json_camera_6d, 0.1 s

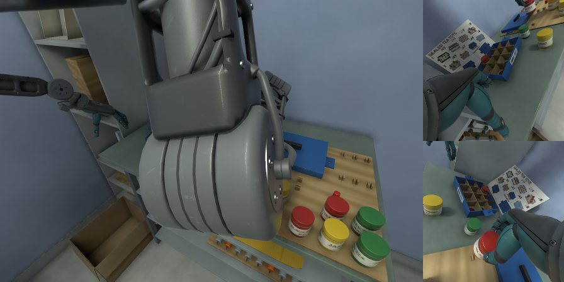R 99 -15 649, 5 81 59, -34 -54 77, 48, tips 15 13 124, 24 76 126, 6 76 125, -10 42 56. L -418 -46 807, 4 81 59, -86 33 -39, 96, tips 15 12 123, 21 -106 124, 4 -106 125, -13 -107 122. Base. Camera 532, -5 -81 -59
{"right": {"position": [0.099, -0.015, 0.649], "rotation": [-0.938, 0.239, -0.250, -0.342, -0.540, 0.769], "gripper": 0.048, "thumb": [0.015, 0.013, 0.124], "index": [0.024, 0.076, 0.126], "middle": [0.006, 0.076, 0.125], "ring": [-0.010, 0.042, 0.056]}, "left": {"position": [-0.418, -0.046, 0.807], "rotation": [0.504, 0.492, -0.710, -0.863, 0.327, -0.385], "gripper": 0.096, "thumb": [0.015, 0.012, 0.123], "index": [0.021, -0.106, 0.124], "middle": [0.004, -0.106, 0.125], "ring": [-0.013, -0.107, 0.122]}, "base": [0.000, 0.000, 0.000]}

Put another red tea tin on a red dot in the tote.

{"right": {"position": [0.069, -0.033, 0.675], "rotation": [-0.931, 0.250, -0.265, -0.361, -0.535, 0.764], "gripper": 0.033, "thumb": [0.016, 0.028, 0.122], "index": [0.023, 0.069, 0.125], "middle": [0.006, 0.069, 0.123], "ring": [-0.010, 0.042, 0.056]}, "left": {"position": [-0.418, -0.046, 0.807], "rotation": [0.504, 0.491, -0.711, -0.863, 0.328, -0.385], "gripper": 0.096, "thumb": [0.015, 0.012, 0.123], "index": [0.021, -0.106, 0.124], "middle": [0.004, -0.106, 0.125], "ring": [-0.013, -0.107, 0.122]}, "base": [0.000, 0.000, 0.000]}
